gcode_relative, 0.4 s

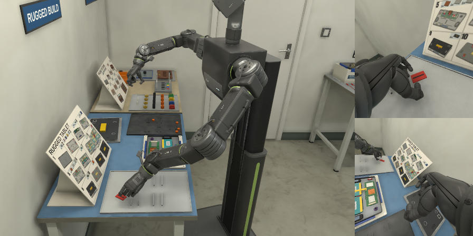R 401 -376 303, -13 28 -95, 91 42 0, 30, tips 13 10 91, 13 69 91, 6 37 62, -9 34 55, -18 33 50. L 557 139 32, 34 -38 -86, -75 -66 0, 21, tips 14 -16 91, 14 -63 91, 6 -37 62, -8 -34 55, -18 -33 50. Base. Camera 661 1101 875, -29 -84 -46, -95 31 3

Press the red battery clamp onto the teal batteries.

T1 G91 G1 X0.0 Y0.0 Z0.0 A0.0 B0.0 C0.0 S30.1
T2 G91 G1 X9.6 Y-1.3 Z-19.0 A0.0 B0.0 C0.0 S21.6
